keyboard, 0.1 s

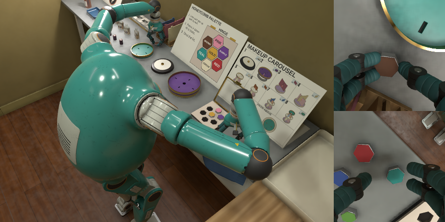R 261 993 774, -4 100 1, -99 -4 12, 43, tips 0 -31 146, 12 29 147, -12 29 147. L -74 1028 1540, 2 100 0, -93 1 38, 20, tips 0 19 144, 12 -18 146, -12 -18 146. Base. Camera 1850, -1 73 68, 100 1 0

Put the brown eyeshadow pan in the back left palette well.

L> a8 r21 s2 e1 x15 thumb 0 0 1 index 0 0 1
